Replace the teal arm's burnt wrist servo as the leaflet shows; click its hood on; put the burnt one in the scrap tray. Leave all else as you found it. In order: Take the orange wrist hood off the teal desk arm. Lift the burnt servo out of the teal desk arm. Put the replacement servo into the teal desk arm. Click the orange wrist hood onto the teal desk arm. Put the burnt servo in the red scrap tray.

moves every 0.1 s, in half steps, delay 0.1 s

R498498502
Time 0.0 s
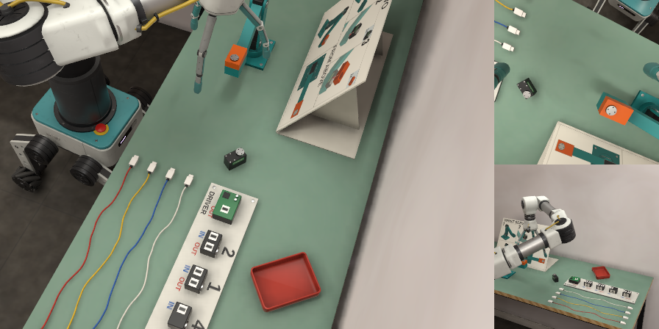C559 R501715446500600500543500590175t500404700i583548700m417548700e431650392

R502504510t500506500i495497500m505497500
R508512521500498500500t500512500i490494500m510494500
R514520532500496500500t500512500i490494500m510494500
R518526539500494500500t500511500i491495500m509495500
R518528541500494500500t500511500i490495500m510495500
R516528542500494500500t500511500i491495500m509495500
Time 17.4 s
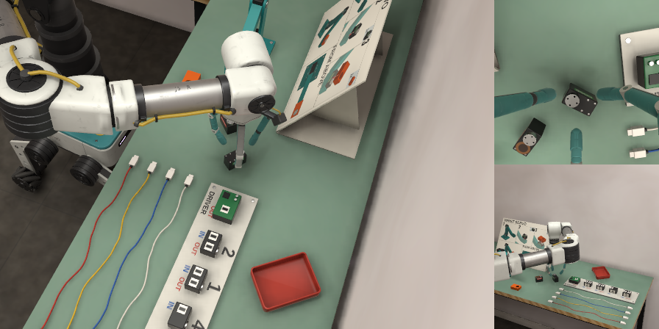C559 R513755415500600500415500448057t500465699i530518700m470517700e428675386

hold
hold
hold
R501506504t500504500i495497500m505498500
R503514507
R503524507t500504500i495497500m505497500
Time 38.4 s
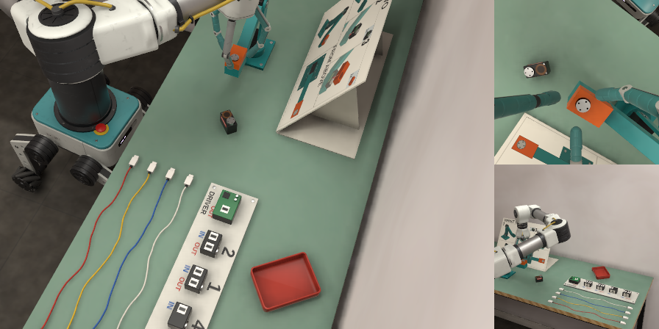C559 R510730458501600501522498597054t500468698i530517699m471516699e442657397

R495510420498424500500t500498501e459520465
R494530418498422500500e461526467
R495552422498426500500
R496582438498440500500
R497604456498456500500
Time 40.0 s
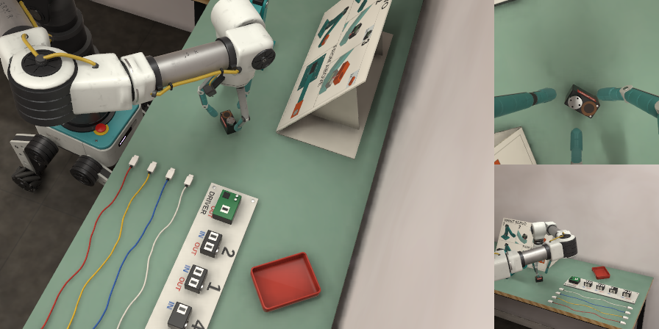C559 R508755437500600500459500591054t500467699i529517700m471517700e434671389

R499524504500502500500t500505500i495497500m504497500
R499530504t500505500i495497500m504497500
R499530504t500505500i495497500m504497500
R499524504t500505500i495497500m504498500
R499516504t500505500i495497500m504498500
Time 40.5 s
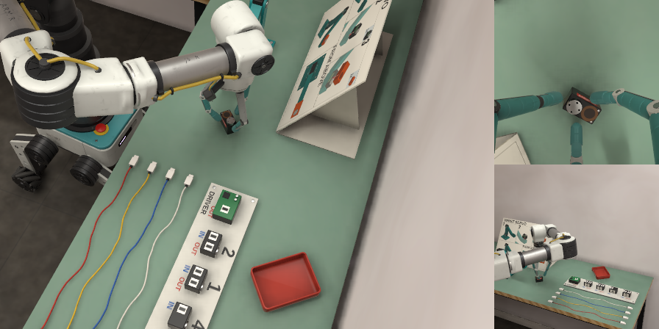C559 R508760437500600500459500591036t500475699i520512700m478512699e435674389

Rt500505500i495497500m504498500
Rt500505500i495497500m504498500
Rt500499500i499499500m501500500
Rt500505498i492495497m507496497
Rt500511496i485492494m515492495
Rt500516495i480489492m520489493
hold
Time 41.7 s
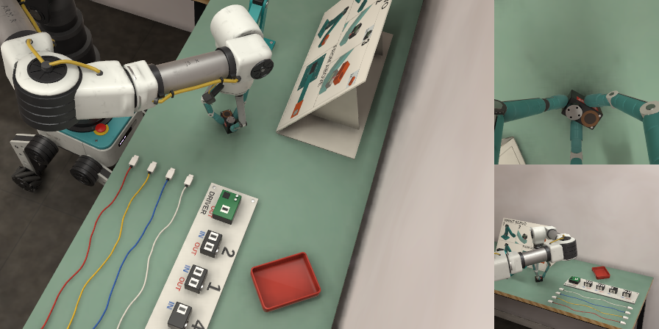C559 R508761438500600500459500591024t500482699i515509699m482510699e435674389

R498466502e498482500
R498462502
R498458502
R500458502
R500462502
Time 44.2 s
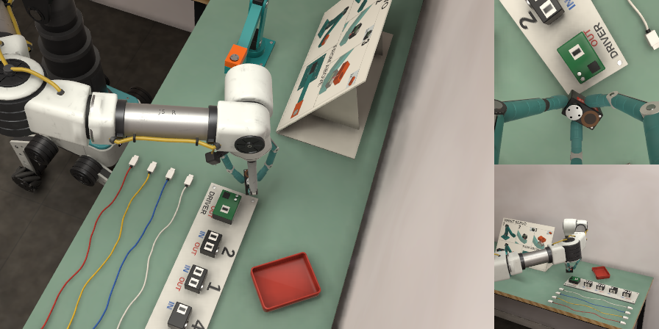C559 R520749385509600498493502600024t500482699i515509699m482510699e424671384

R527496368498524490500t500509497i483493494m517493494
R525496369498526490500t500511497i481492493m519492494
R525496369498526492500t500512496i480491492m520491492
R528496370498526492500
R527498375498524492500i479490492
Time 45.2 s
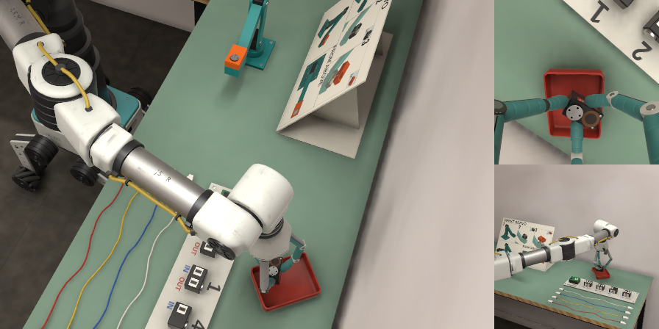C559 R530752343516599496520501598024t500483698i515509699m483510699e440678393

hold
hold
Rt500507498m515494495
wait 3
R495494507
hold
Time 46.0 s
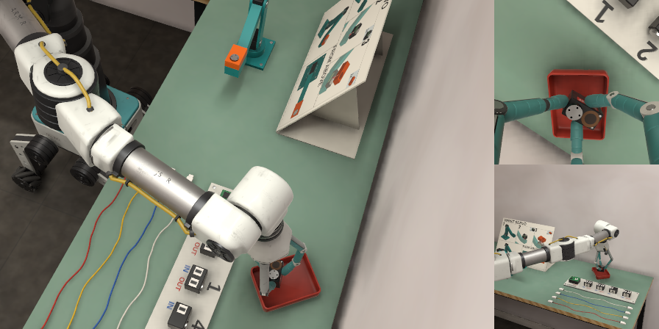C559 R530752342517598495521501598024t500482699i515509699m482510699e440678392

hold
hold
hold
R496514503
R496532501498502500500
R496542501
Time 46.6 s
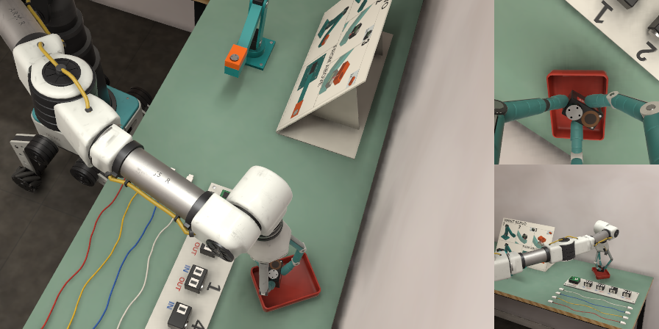C559 R529753342517598495521501598024t500482699i515509699m482510699e439679392

R496538503
R496528503
R497520505
R497512505
hold
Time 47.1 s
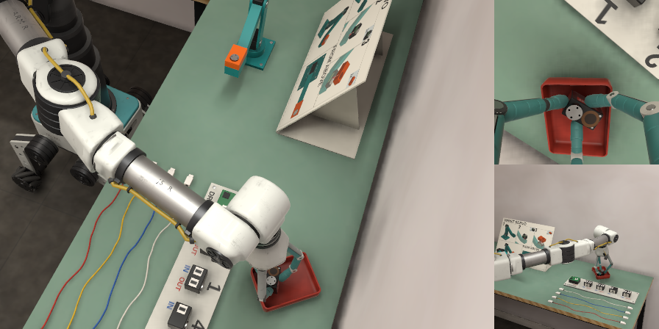C559 R529760342516598494522502598024t500482699i515509699m482510699e440682393

hold
hold
Rt500503499i492497498m508497498
R497494505t500501500i500500501m501500500
R497492505t500499500i501500500m499501500
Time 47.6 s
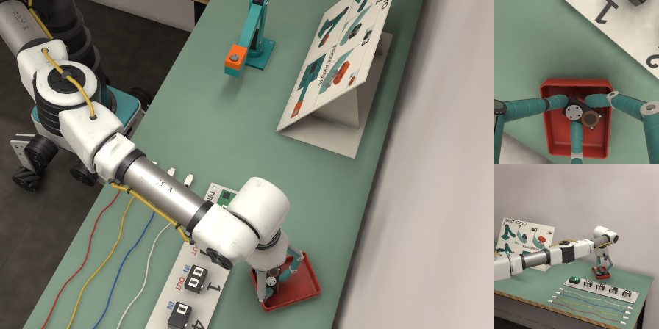C559 R529760342517598494522502598026t500482699i516510700m482510699e440682392

R497486505t500498500i501501500m499501500
R497480505t500498500i501501499m499501500
R497474505t500497500i502501500m498501500
Rt500495500i506503500m495503500
R497486505t500495500m497502500
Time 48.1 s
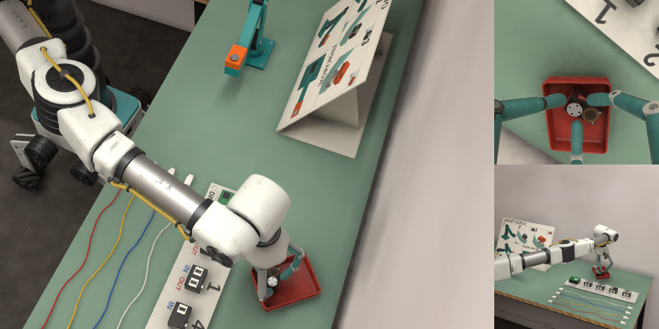C559 R529757342517598494522502598034t500477699i519511700m478513700e439681392

hold
hold
hold
R497474505t500497501i502501500m498501500
R495448507500500502500t500491501i507504500m493504500
R492416512501500504500t500486500i512507500m488506500
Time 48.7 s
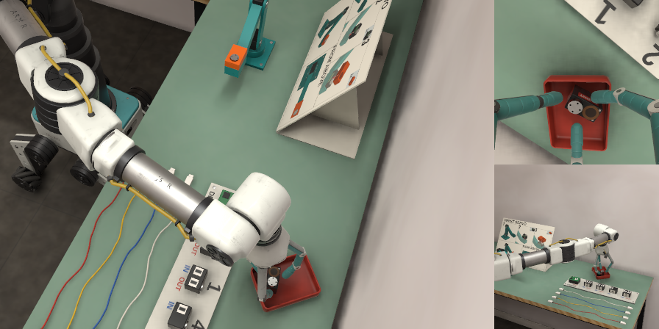C559 R529756342516598494522502598044t500472700i524514700m476514700e439679392

R487394519501500506500t500484500i514508500m486508500
R479384530502498508500t500484500i515509500m485508500
R473380538504500511500t500484500i515509500m485509500
R468380543505500513500t500483500i515509500m485509500
R468380547505500515500t500483500i515508500m485509500
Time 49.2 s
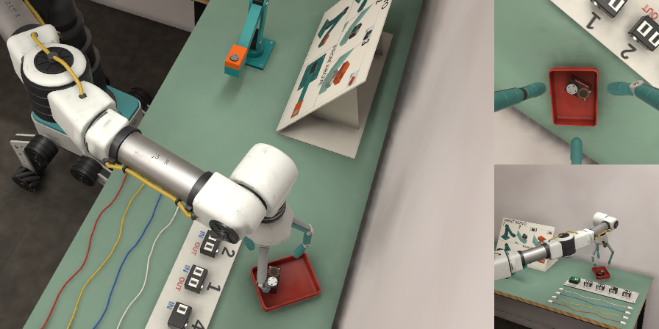C559 R526735346512599496521502598096t500445700i547527700m453527700e438668392

R469382549505500515500t500483500i515508500m485508500
R468386547505500515500t500484499i515508499m485508499
R471400540505500513500t500484499i514509499m486508499
R476418533504500511500t500484500i514509500m486509500
R484446523t500484500i514508500m486509500
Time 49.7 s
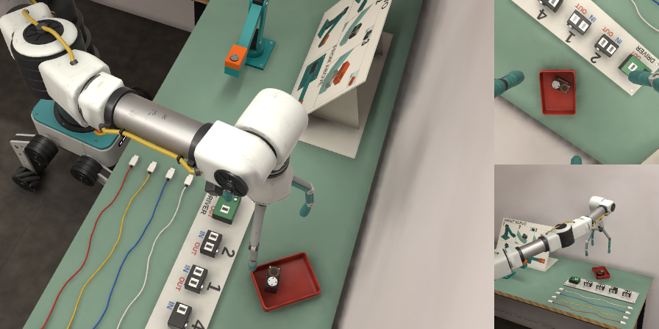C559 R520714354503600499521500598153t500417699i572542700m428541699e439657395

hold
Rm496502500
hold
hold
hold
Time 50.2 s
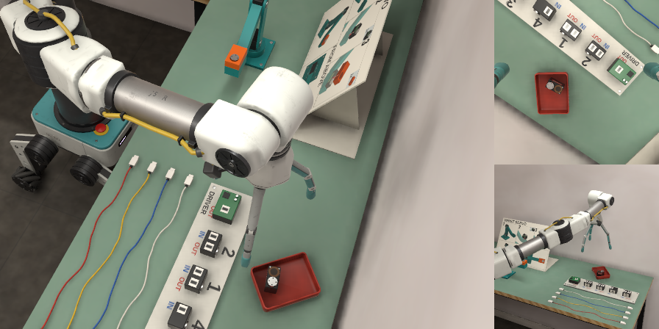C559 R519709356500600500521500598175t500404699i583548700m416548699e440655396

hold
hold
hold
hold
hold
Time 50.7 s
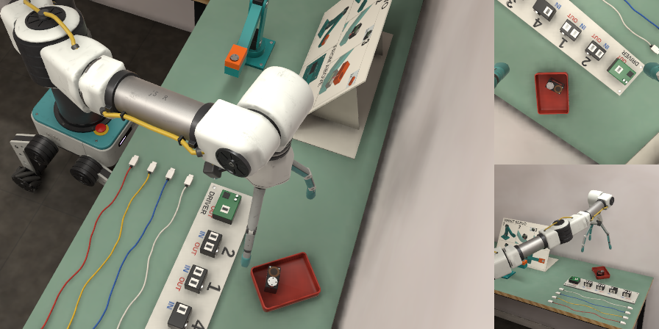C559 R519709356500600500521500598175t500404699i583548700m416548699e440655396

hold
hold
hold
hold
hold
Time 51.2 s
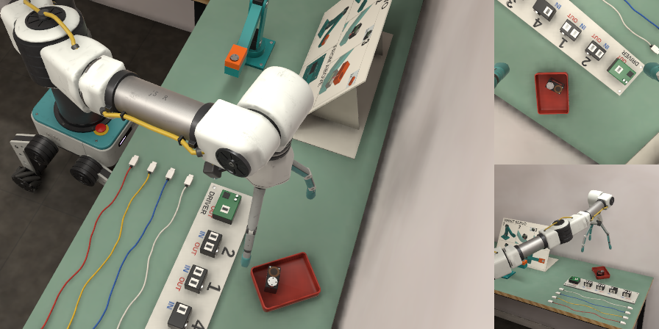C559 R519709356500600500521500598175t500404699i583548700m416548699e440655396

done
